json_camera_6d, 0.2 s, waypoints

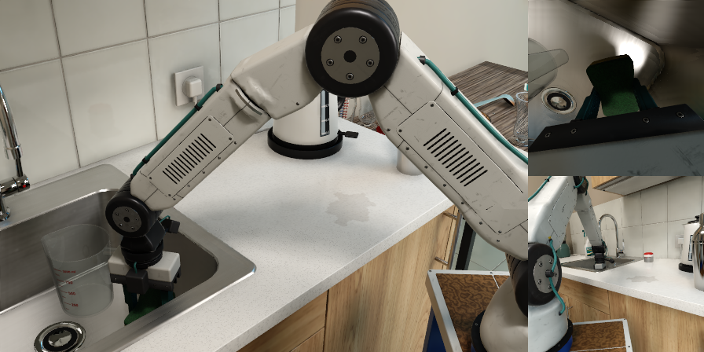R -204 241 1036, 0 87 50, 98 10 -18, 54. Camera 1533, 1 -87 -50
{"arm": {"position": [-0.204, 0.241, 1.036], "rotation": [0.208, -0.486, 0.849, 0.978, 0.105, -0.180], "gripper": 0.054}}

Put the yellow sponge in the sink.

{"arm": {"position": [-0.204, 0.282, 1.059], "rotation": [0.224, -0.484, 0.846, 0.975, 0.115, -0.192], "gripper": 0.052}}
